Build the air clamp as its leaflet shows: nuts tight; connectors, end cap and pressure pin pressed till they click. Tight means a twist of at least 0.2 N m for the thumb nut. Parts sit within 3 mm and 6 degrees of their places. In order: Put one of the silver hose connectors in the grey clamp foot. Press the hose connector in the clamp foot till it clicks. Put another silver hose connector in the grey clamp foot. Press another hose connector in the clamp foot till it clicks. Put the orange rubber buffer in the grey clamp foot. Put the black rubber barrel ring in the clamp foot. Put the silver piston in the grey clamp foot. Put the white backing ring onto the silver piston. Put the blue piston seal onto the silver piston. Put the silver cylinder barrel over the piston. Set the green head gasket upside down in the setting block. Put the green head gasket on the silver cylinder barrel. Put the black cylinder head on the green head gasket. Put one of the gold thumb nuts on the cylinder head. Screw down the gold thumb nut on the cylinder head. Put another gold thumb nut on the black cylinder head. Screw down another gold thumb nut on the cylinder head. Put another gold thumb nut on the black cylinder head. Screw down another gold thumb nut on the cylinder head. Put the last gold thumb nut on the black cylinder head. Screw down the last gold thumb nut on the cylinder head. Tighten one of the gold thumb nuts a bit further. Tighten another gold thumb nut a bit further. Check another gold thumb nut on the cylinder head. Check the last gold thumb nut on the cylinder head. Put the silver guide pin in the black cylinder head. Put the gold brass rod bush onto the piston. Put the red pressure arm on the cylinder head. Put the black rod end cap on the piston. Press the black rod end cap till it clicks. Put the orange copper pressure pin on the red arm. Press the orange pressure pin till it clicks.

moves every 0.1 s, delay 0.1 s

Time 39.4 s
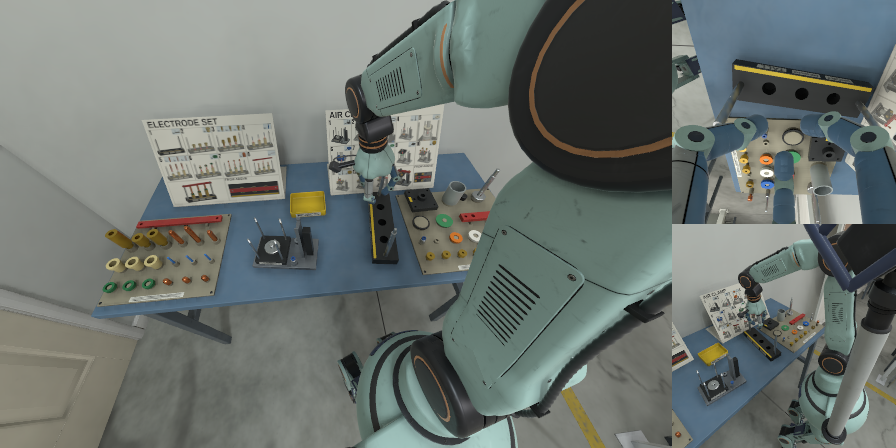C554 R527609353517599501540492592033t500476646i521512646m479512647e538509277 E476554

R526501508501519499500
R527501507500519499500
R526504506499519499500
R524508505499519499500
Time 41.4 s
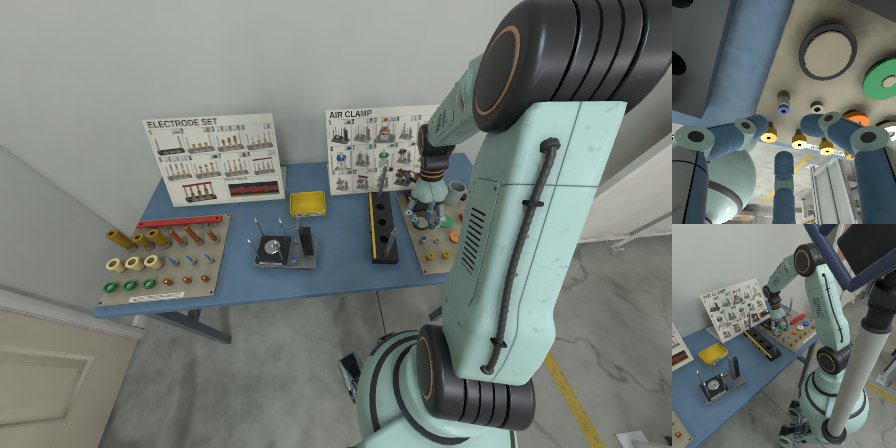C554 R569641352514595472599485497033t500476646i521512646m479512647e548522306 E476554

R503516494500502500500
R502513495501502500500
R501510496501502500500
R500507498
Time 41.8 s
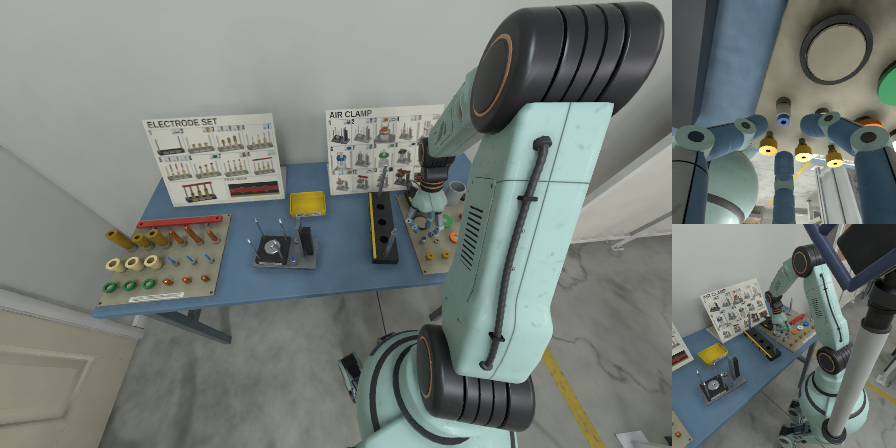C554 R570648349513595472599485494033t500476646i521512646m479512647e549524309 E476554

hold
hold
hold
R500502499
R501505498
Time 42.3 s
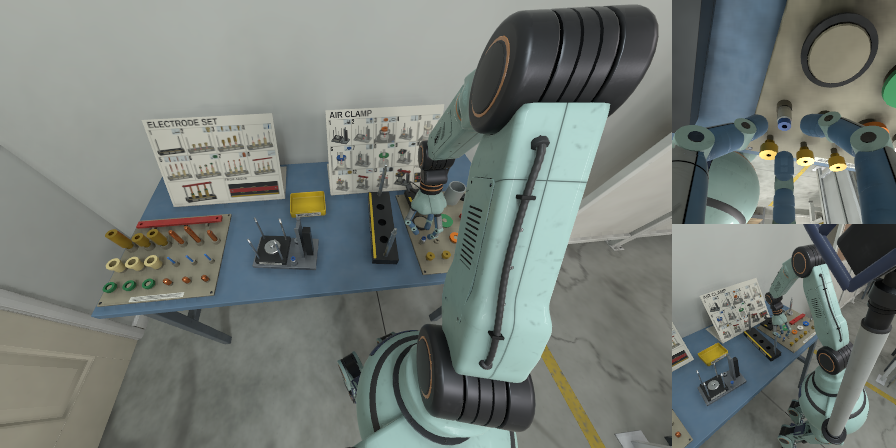C554 R570649349513595472599485493033t500476646i521512646m479512647e550524310 E476554

R501508497
R502510496
R501510497
R501509498
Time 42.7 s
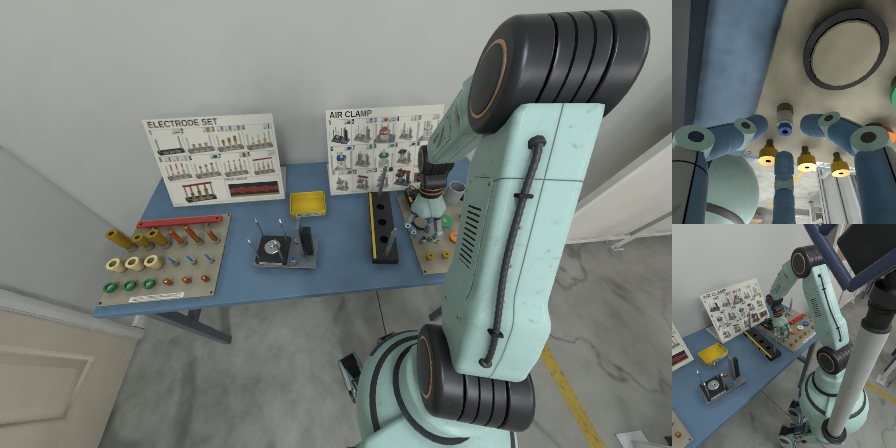C554 R571653347513595472599485493033t500476646i521512646m479512647e550526312 E476554

R501508499
R501508499
R501506499
R501505499
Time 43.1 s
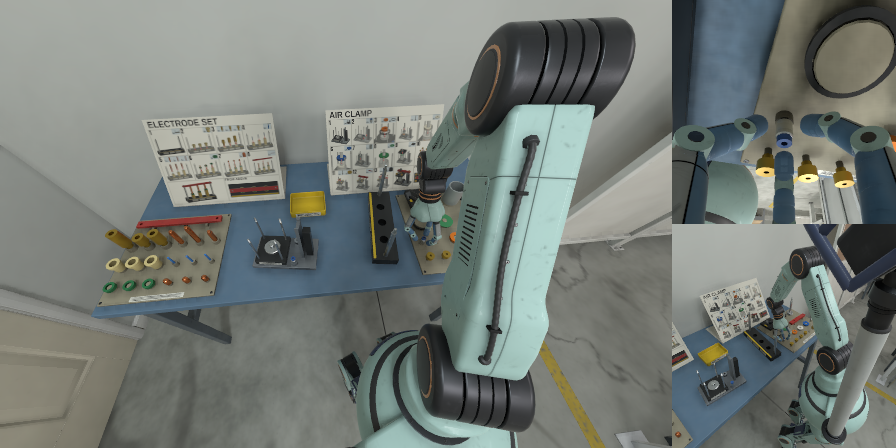C554 R571656347513595472599485493033t500476646i521512646m479512647e551527313 E476554

R500504499
R499503500
hold
hold
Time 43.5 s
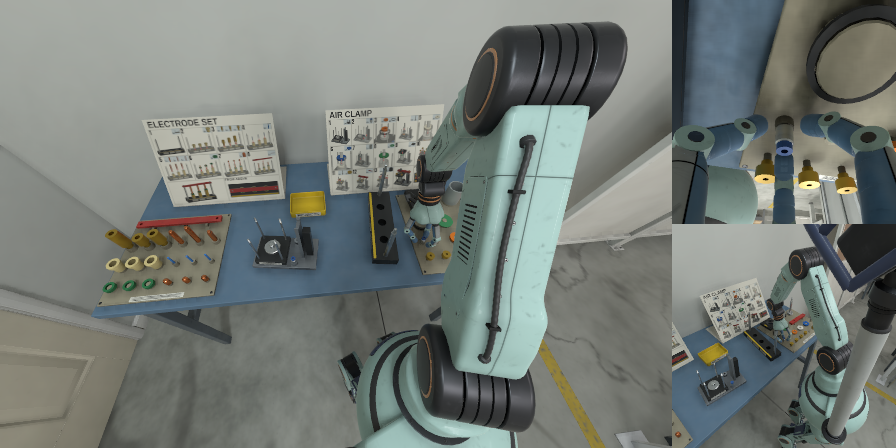C554 R571658347513595472599485493033t500476646i521512646m479512647e551528314 E476554

hold
R501501500t500504500i496498500m504497500
hold
R501501500t500504500i496498500m504497500
Rt500504500i496498500m505498500
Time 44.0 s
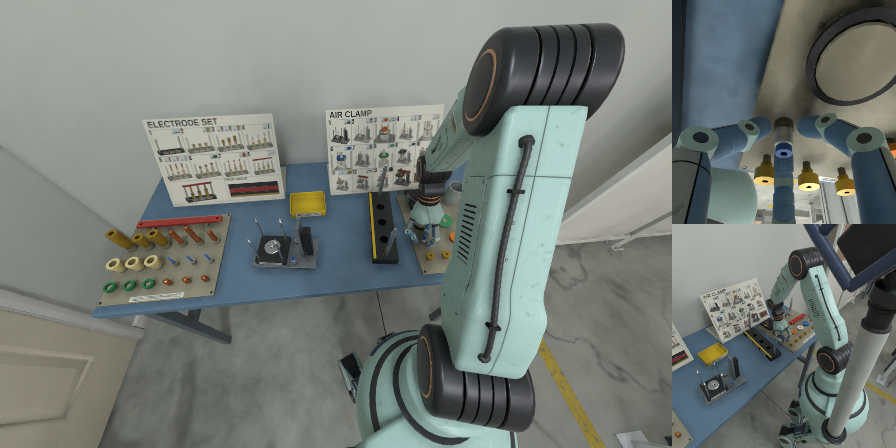C554 R571658347513595472599485493025t500480646i518510646m482510647e551528315 E476554

Rt500504500i496498500m505498500
Rt500504500i496497500m505498500
Rt500504500i496497500m505497500
Rt500504500i496497500m505497500
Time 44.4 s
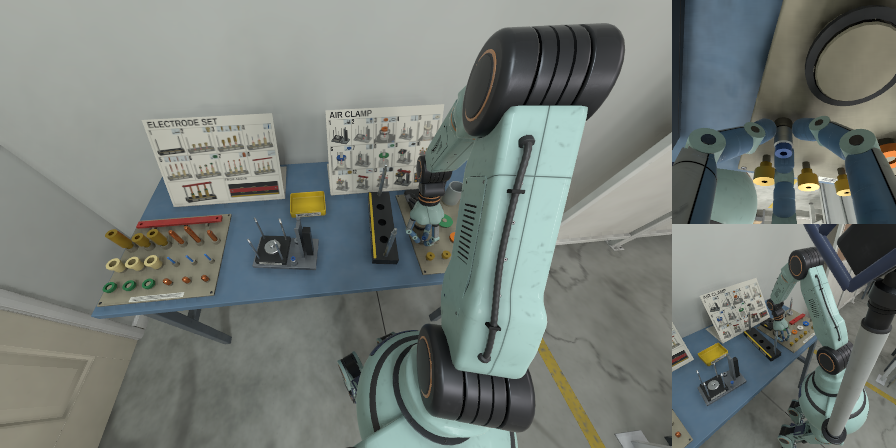C554 R571658347513595472599485493015t500484646i514508647m487508647e551528315 E476554

Rt500499500i498499500m500499499
Rt500503499i496498498m505497497
Rt500506497i492495495m509495495
Rt500509495i489494493m512494493
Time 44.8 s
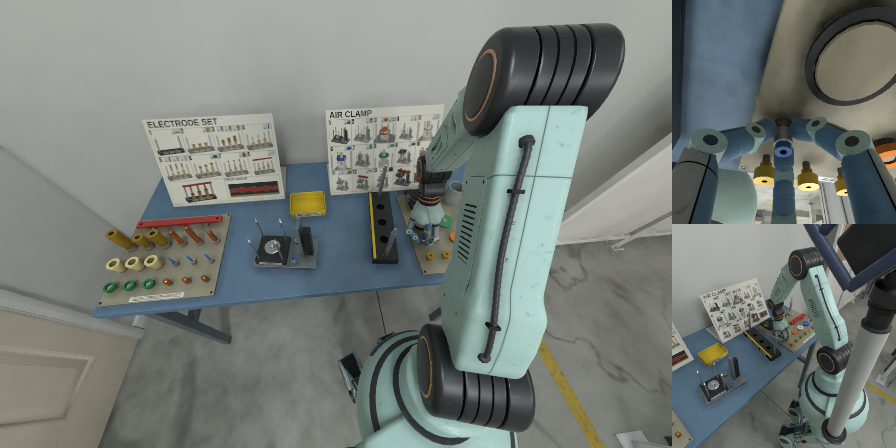C554 R571658347513595472599485493012t500485647i512507647m489507647e551528315 E476554

Rm511494494
Rt500506497i493496496m507496496
Rt500505498m506496497
hold
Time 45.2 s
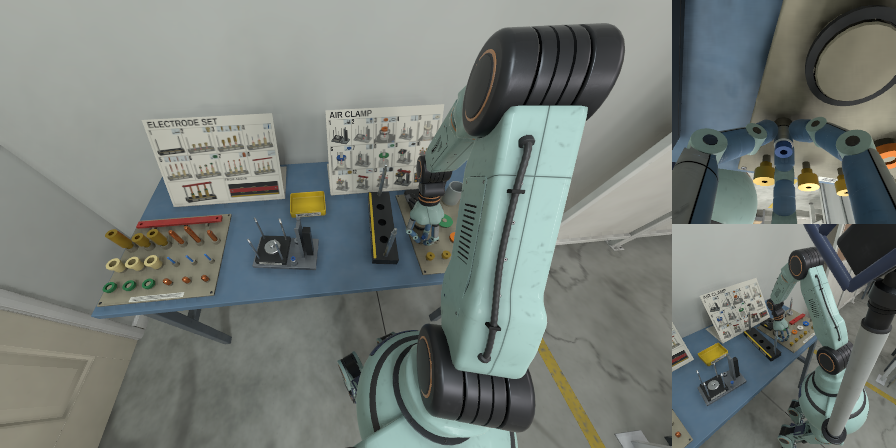C554 R571658347513595472599485493011t500485646i512507646m489507646e551528315 E476554

R500500499
hold
R500500499
hold
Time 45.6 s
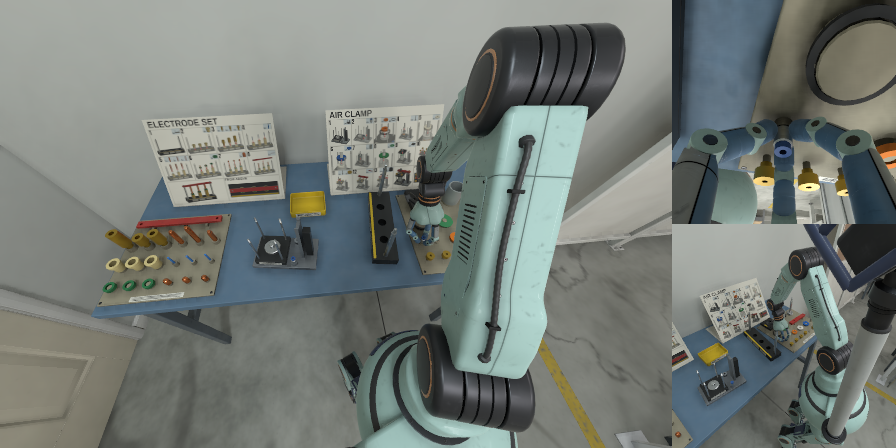C554 R571658347513595472599485493012t500485646i512506646m489506646e551528315 E476554

R501499499
R501499498
R500497498
R500495499
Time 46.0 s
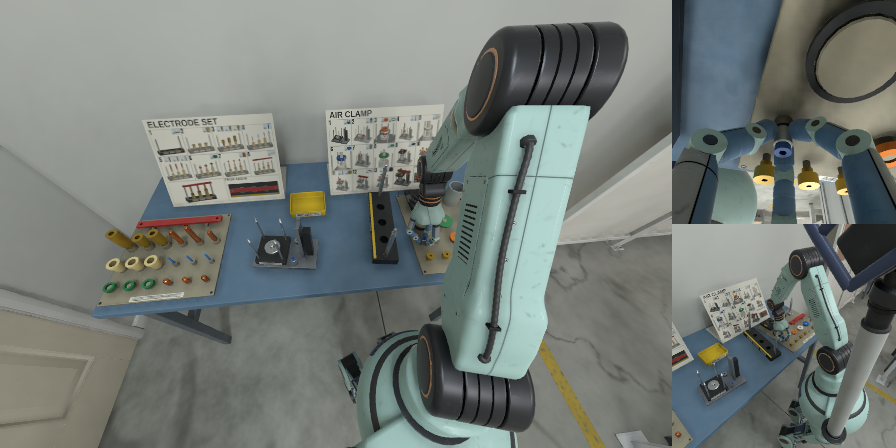C554 R571658346513595472599485493012t500485646i513506646m489506646e551527314 E476554

R500494499t500508497i491496496m507495496
R500493499t500509496i490495495m508494495
R500491499m509494495
R500491501t500506498i493496497m506496497
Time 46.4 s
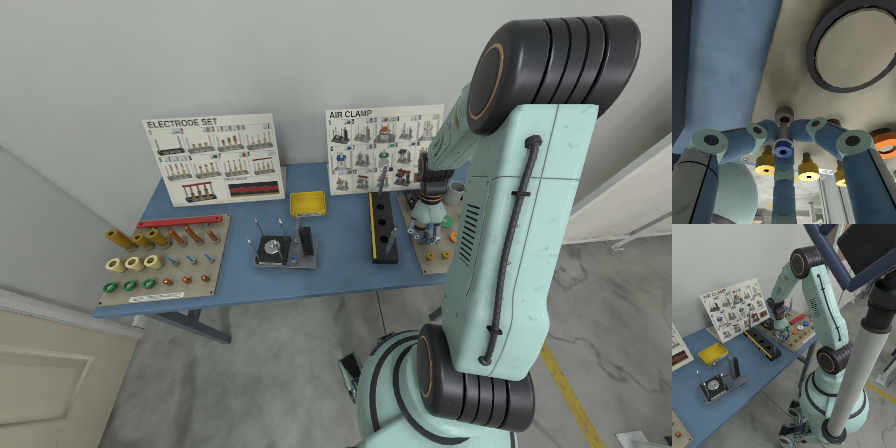C554 R571655346513595472599485493011t500486646i512507646m489506646e551526313 E476554

R500492501t500506497
R500494500
hold
hold
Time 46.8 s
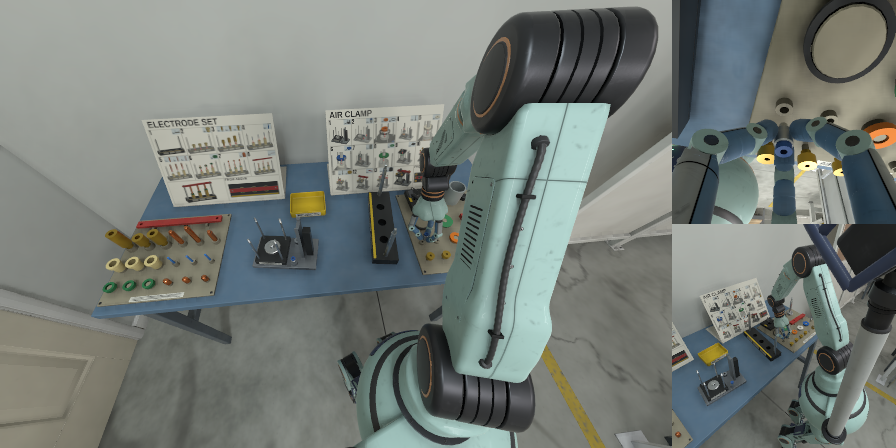C554 R571652346513595472599485493012t500485646i512507646m489507646e550525310 E476554

R500499501
R500494502500501500500
R499487504
R498479505501502500500
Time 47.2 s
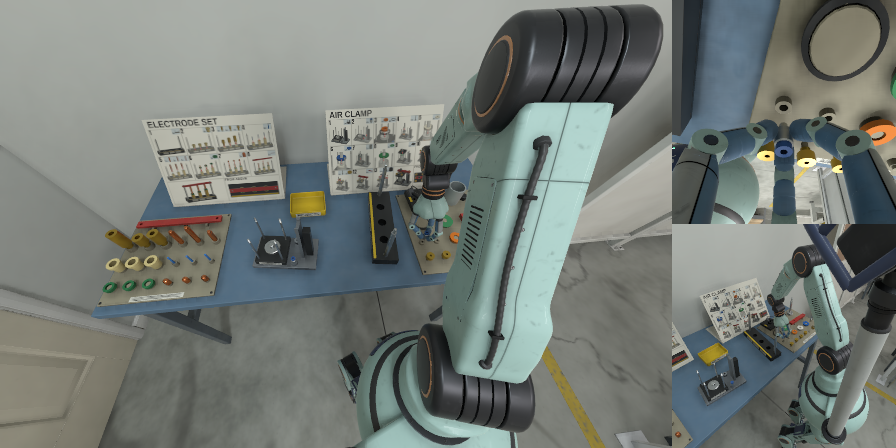C554 R571650347513595472599485493012t500485646i512507646m489507646e550524310 E476554

R497473507501503501500
R496465509502503501500
R495461509502504501500
R491460509502505501500i492495496m506495497
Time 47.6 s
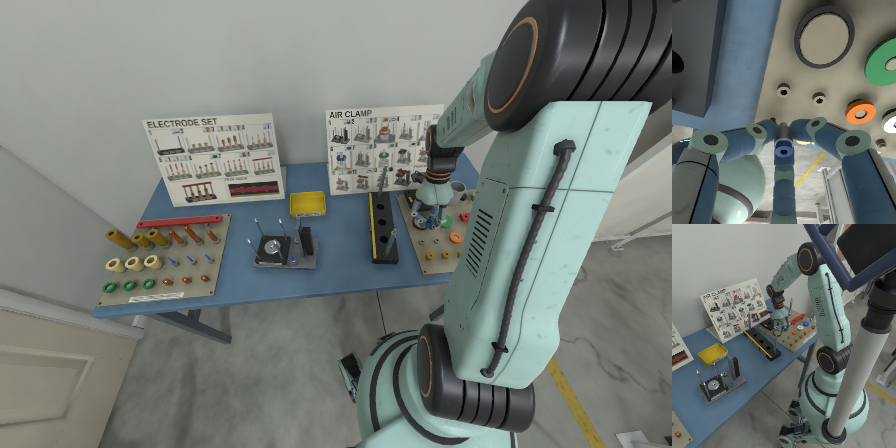C554 R570637350511596474598486488012t500485646i512507646m489507646e549520303 E476554

R485462509502506501500t500507497i491494495m507494496
R475468509501507500500t500508496i490493494m508494495
R465472509501508500500m509494495
R459476508502509501500t500509496
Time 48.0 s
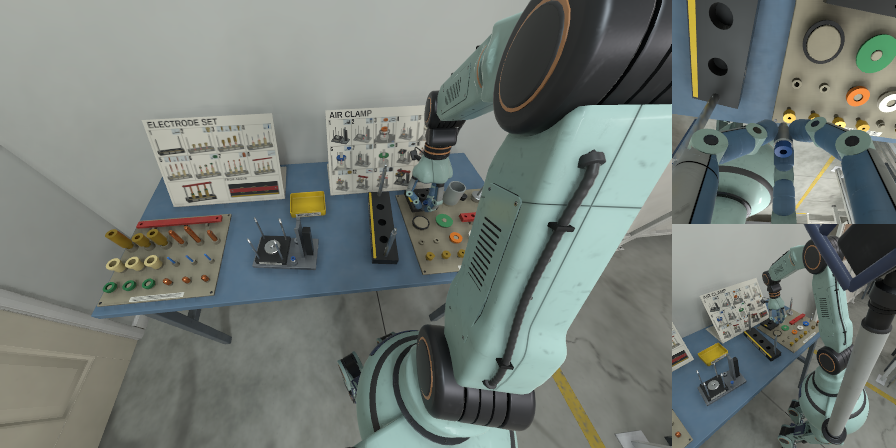C554 R561621354508597476597487478011t500485646i512506646m489506646e546515296 E476554

R457479507502510501500
R457481506501510501500
R456483506501510501500
R455486505501510501500
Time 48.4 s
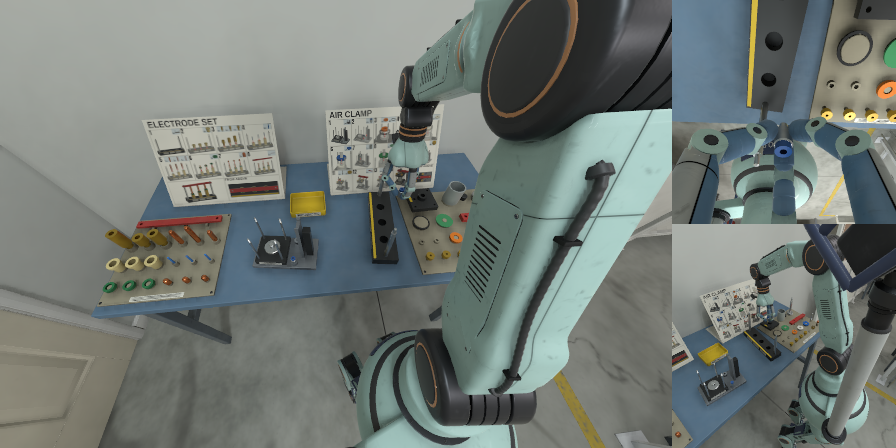C554 R542612357504597478593488464011t500485646i512506646m489506646e542514292 E476554

R454490503500509501500
R454495500499509501500
R454499498499509501500
R453502498499509501500
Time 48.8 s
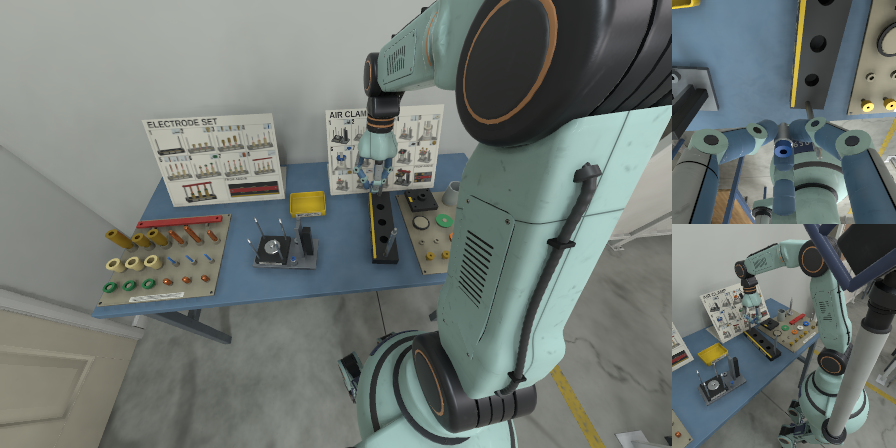C554 R521608357501597478587488451011t500486646i512506646m489506646e537514292 E476554

R453502498499509501500
R453501498499509501500
R453500498498509501500
R453500499498509501500
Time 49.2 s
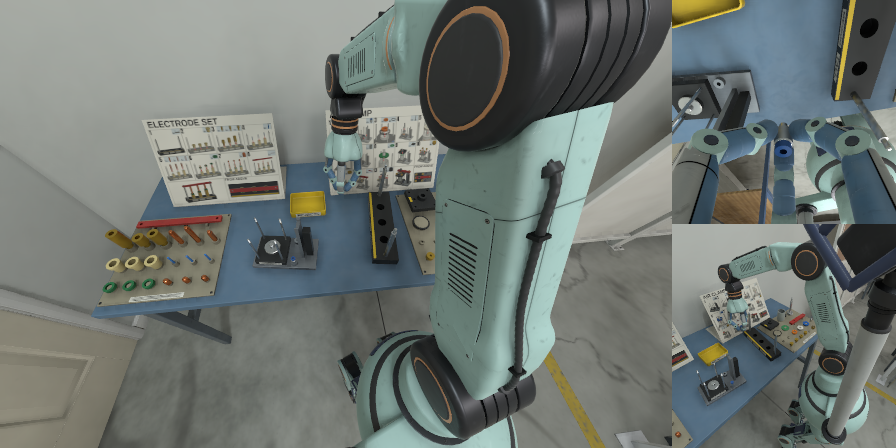C554 R500609356497597476579488440011t500486646i512506646m489506646e531516295 E476554

R453500500499509501500
R455502495499508500500
R456505487498508501500
R462512482497507501500
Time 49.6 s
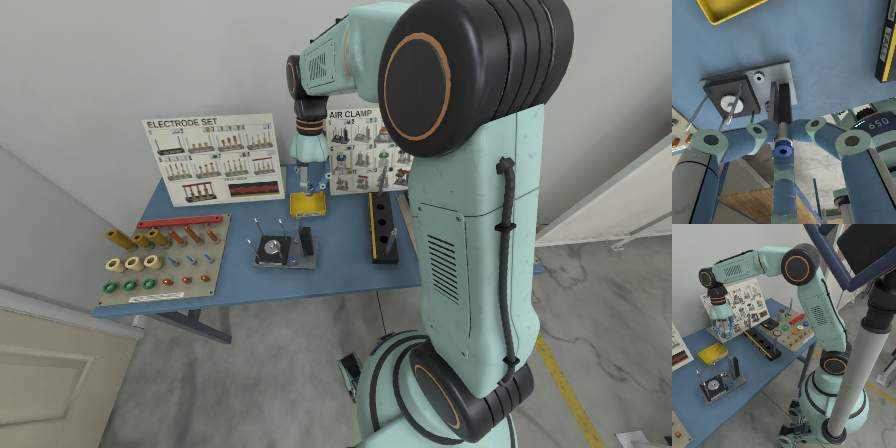C554 R480609354494596474571486431011t500486646i512506646m489506646e524520298 E476554

R470520482497506501500t500508496i492494495m506495497
R480531487t500509496i491493494m507494496
R490539493
R496542496
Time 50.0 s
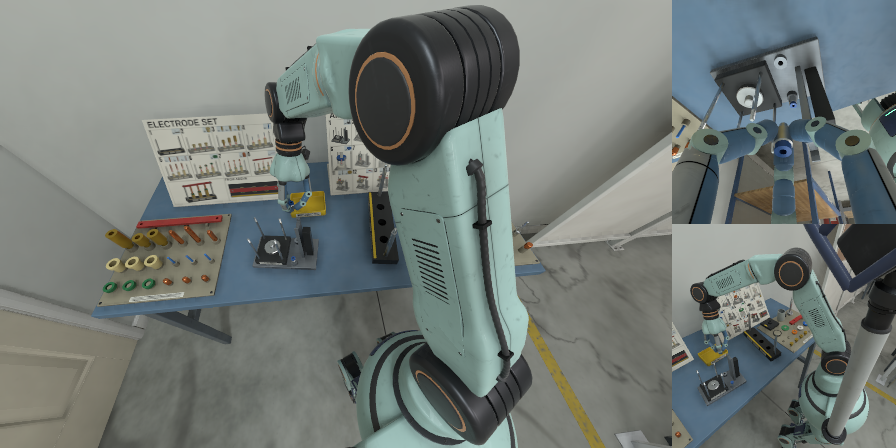C554 R468620348492596472566484427011t500485646i512506646m489506646e518523300 E476554

R498539498
R499535498
R500530499
R501526500
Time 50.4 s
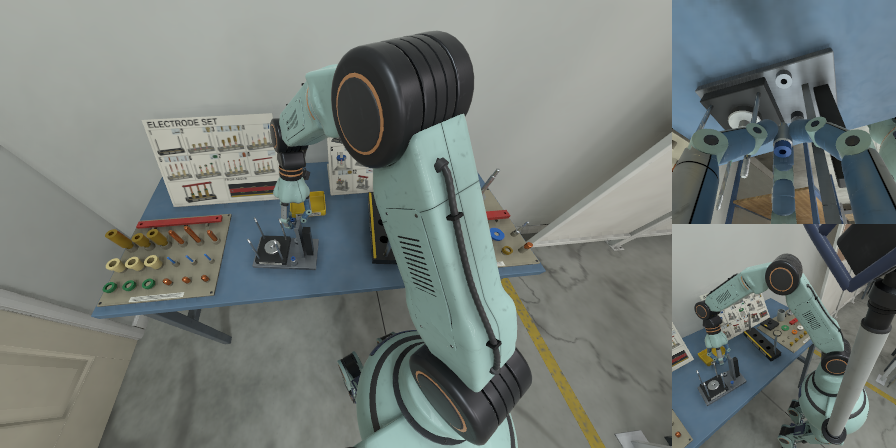C554 R467637347492595471566484427011t500485646i512506646m489506646e514528305 E476554

R501523501t500508496i493494496m506496497
R501519500t500507497i494495497m504497498
R501516499
R500511500
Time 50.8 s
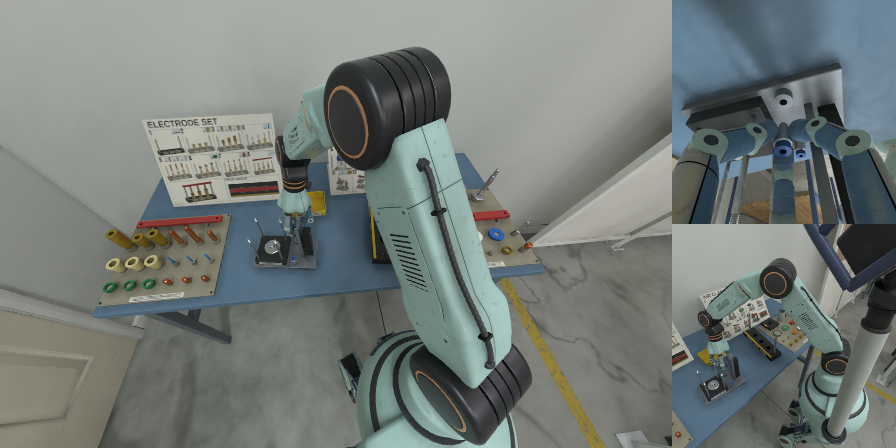C554 R468646347492596472566484427011t500485646i512506646m489506646e512532308 E476554

R500508500
hold
hold
hold
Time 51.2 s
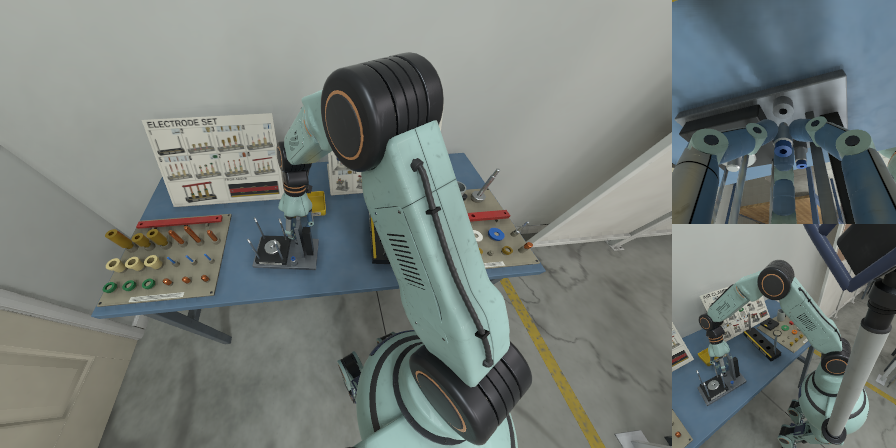C554 R468649347492596472566484427011t500485646i512506646m489506646e511533310 E476554

R500501499
R500502499
R499503500
R499504500
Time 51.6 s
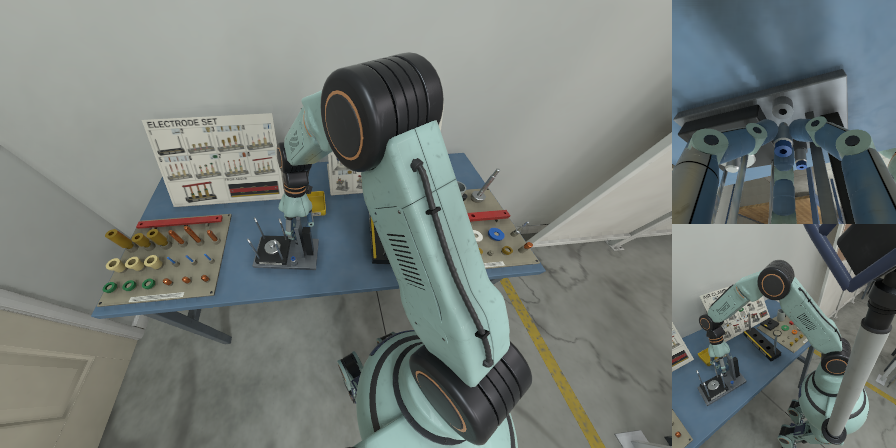C554 R468650346491596472566484427011t500485646i512506646m489506646e511533310 E476554

R499505500
R500505500
R500504500
R500504500
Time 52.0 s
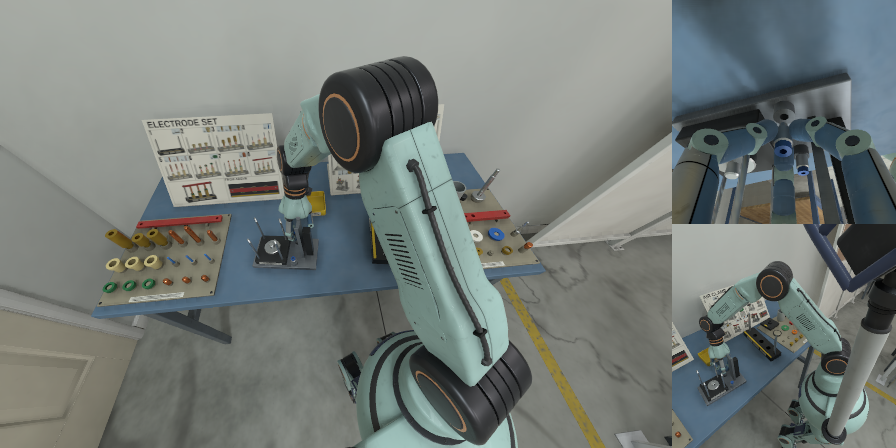C554 R467652346491596472566484427011t500485646i512506646m489506646e510534310 E476554

R500503500
R501502500
hold
hold
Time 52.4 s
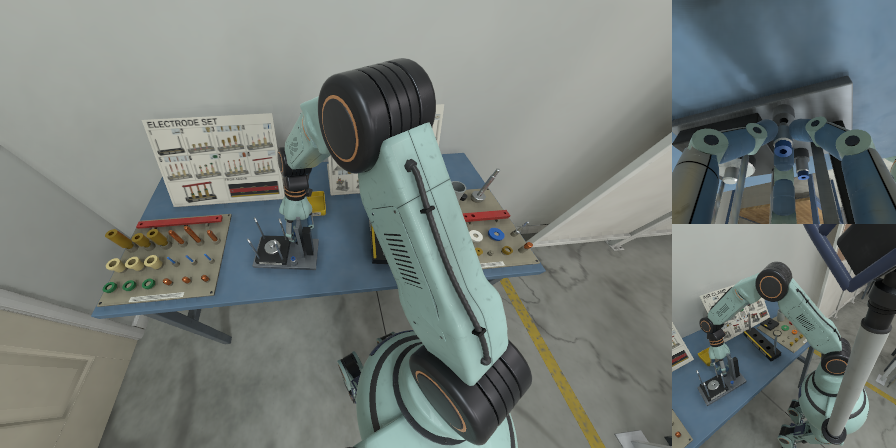C554 R468653346491596472566484427011t500485646i512506646m489506646e510535311 E476554

hold
R500500501
R500501501
R500502501
hold
R500502500
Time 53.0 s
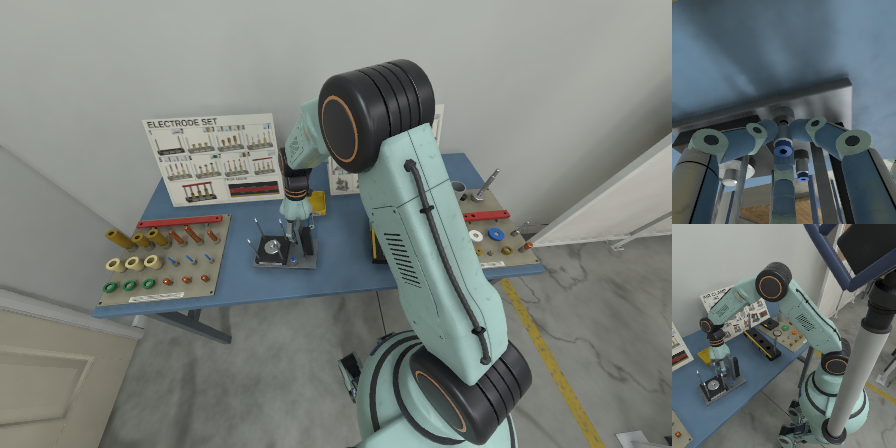C554 R468653347491596472566484427011t500485646i512506646m489506646e510535311 E476554

R500502500
R500502500
R500502500
hold
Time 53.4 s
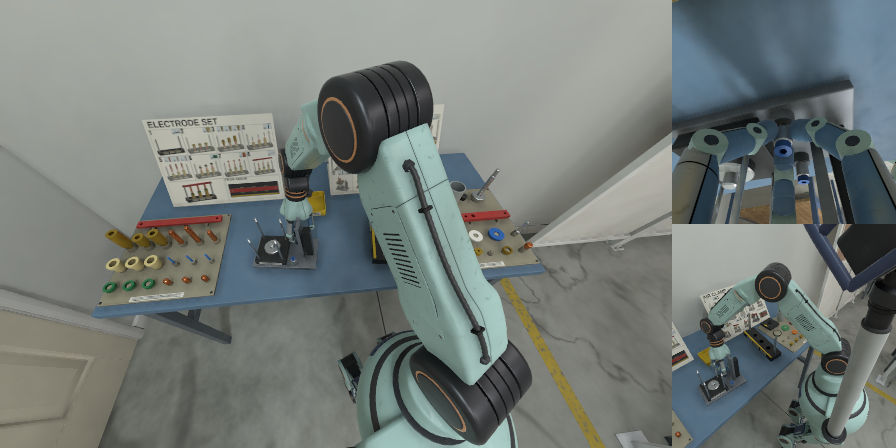C554 R468654347491596472566484427011t500486646i512507646m489506646e510536312 E476554

hold
R500501499t500508496i493493496m505496498
Rt500509496i492493495m506496497
R499501498t501510495i491492494m507495496
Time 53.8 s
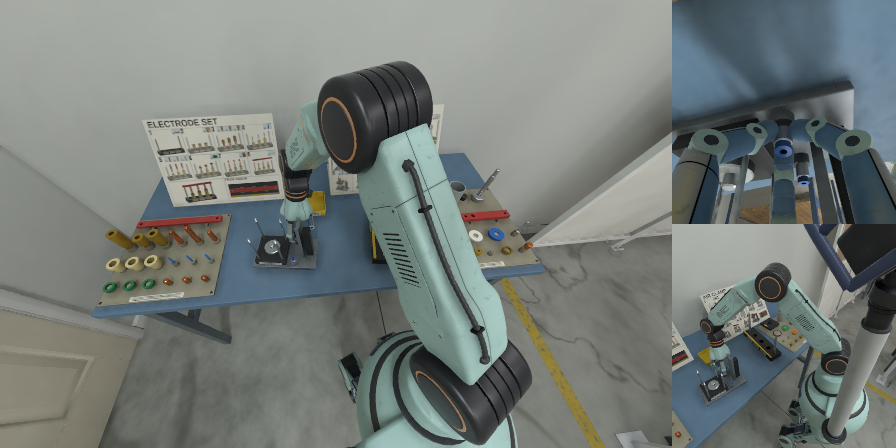C554 R468654347491596472566484427011t500486646i512506646m489506647e510536312 E476554

hold
R499502498t501509495
hold
R499503498
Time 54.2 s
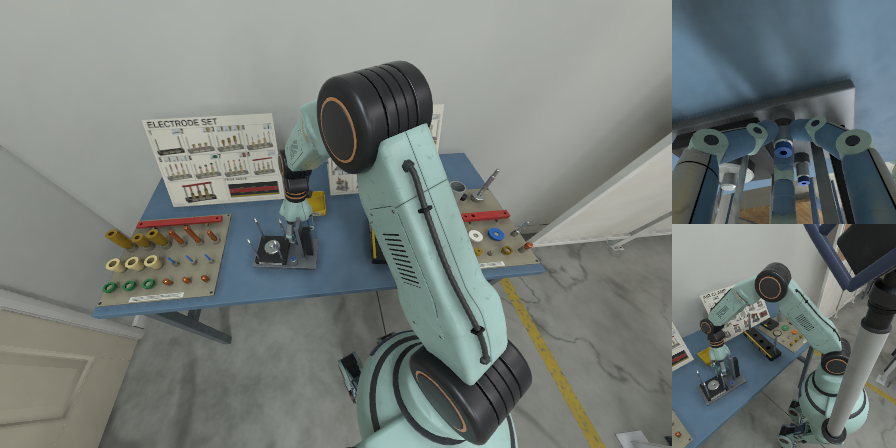C554 R467655346491596472566484427011t500486646i512506646m489506646e510536311 E476554

hold
R500504499
R500504499
R499504498
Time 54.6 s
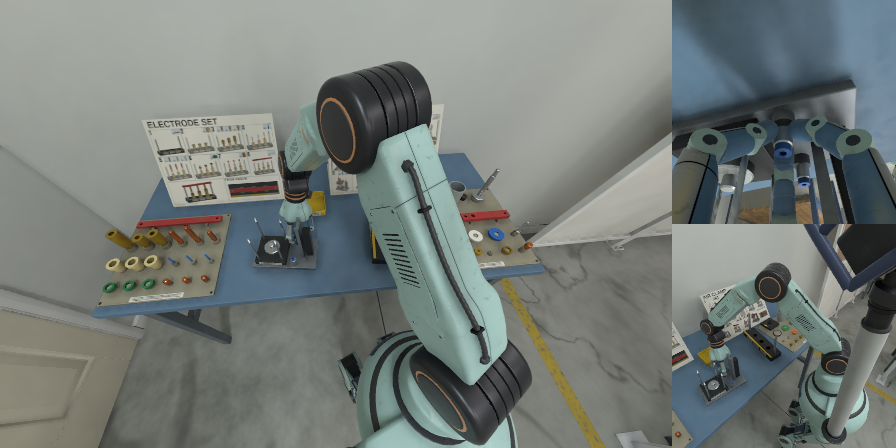C554 R467655346491596472566485427011t500486646i513506646m490506646e509536312 E476554

R499504498
hold
hold
R499502499t500505498i495497498m503497498
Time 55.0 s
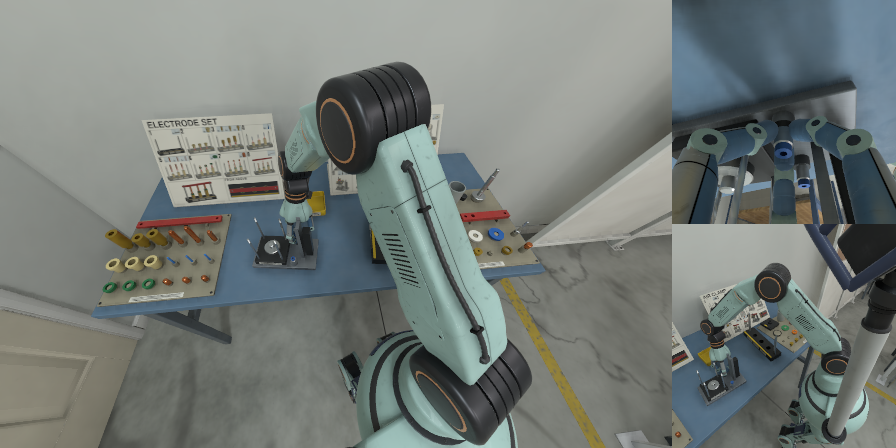C554 R467655346492596472566485427011t500486645i513506646m489506646e509536312 E476554

R500500500t500499500i499500500m500499500
Rt500498500i502501500m498501500
R499499500t500496500i504502500m497502500
R499496500499499500500t500493500i506504500m491505500
R499491500498498501500t500493500i507505500
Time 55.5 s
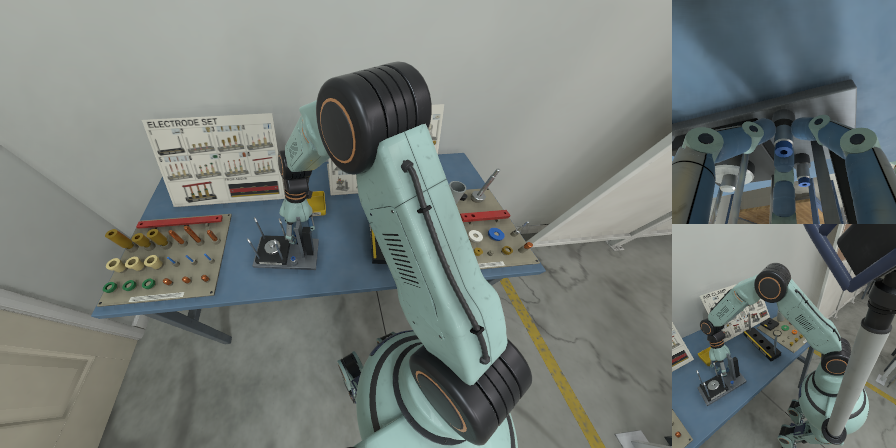C554 R467655346492596472567484427018t500482646i516508646m487508646e510536312 E476554

R500488499498497501500t500496500i504503500
R500487499498497501500t500499501i502502501
R500488499498497501500
R500491500498497501500
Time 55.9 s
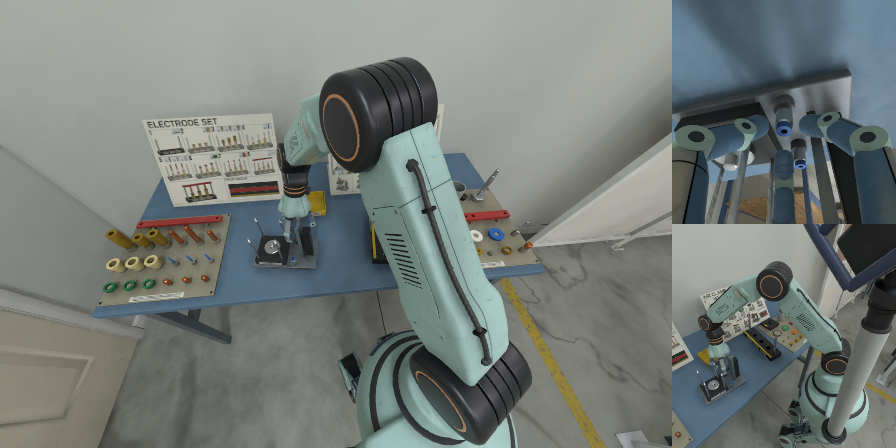C554 R467649346491595469570483430031t500477646i521512646m480512647e510535311 E476554

hold
hold
hold
Rt500505500i495497500m504498500
hold
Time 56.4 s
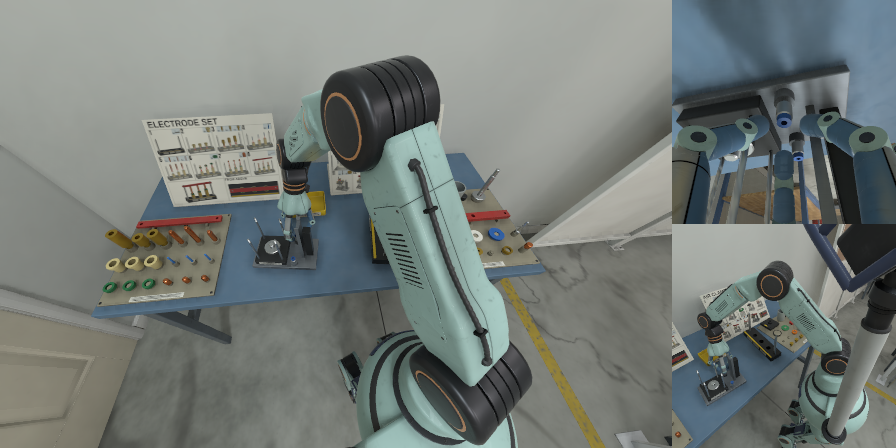C554 R467648346491594467571483432031t500477647i521512647m480512647e511534311 E476554

Rt500505500i495497500m504497500
Rt500505500i495497500m504497500
Rt500505500i495497500m504497500
Rt500505500i495497500m505498500
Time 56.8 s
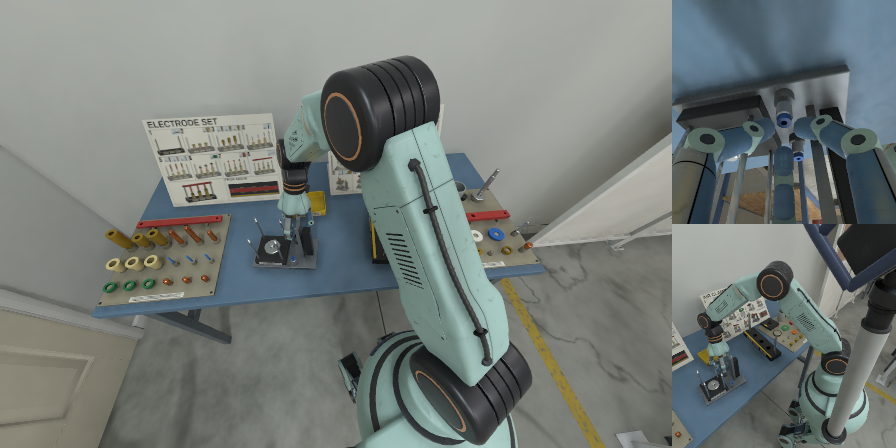C554 R467648346491594467571483432019t500483647i515509647m484509647e511534311 E476554

Rt500505500i495497500m505498500
Rt500505500i495497500m505498500
Rt500505500i495497500m505497500
Rt500505500i499499500m505497500
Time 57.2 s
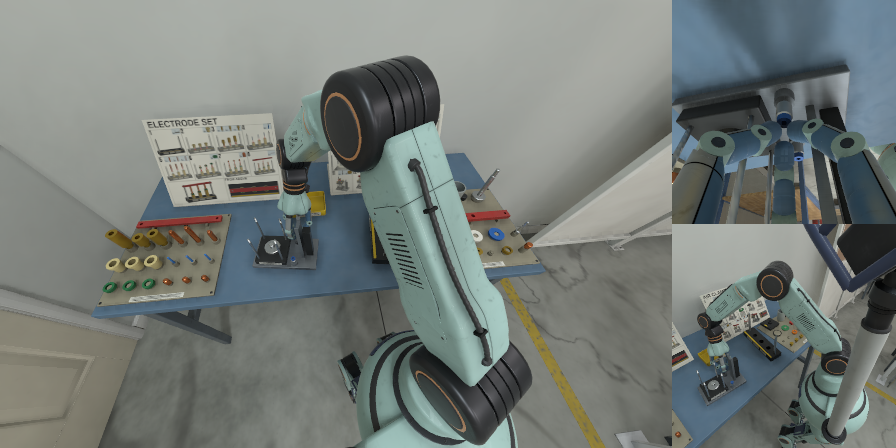C554 R467648346491594467571483432006t500490647i510506647m489506647e511534311 E476554

Rt500505500i500500499m505497500
Rt500503499i495497498m503498498
Rt500508496i488493494m510494494
Rt500513492i481489488m517490488
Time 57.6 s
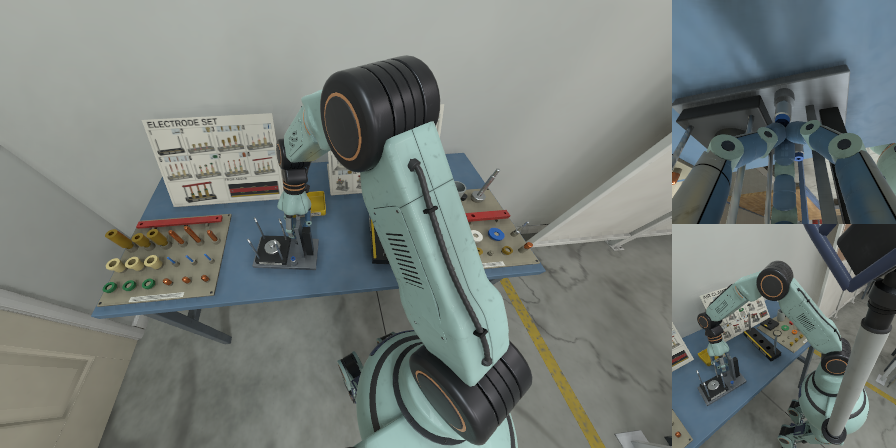C554 R467648346491594467571483432000t500494648i508505647m493505648e511534311 E476554

Rt500517490i477486484m521487485
Rt500517490
Rt500516490m520488485
R499500500
R498501501
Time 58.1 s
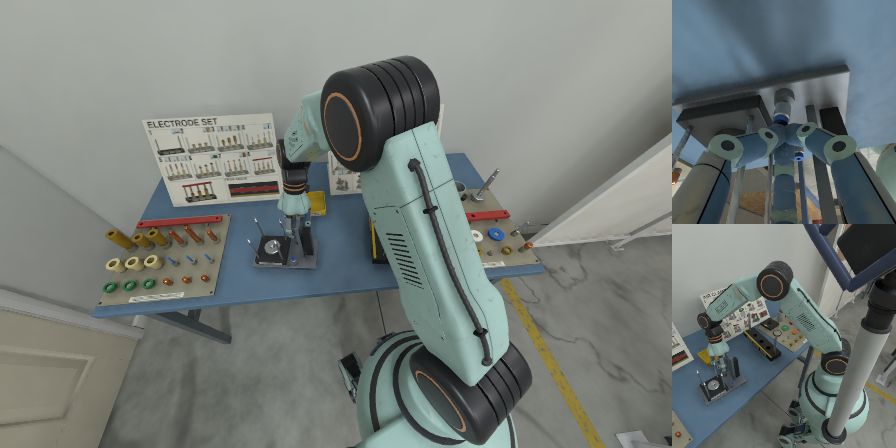C554 R467648346491594467571483432000t500495647i505504647m494504647e511534311 E476554

hold
R499502500
R499503500i479487484
R500504500
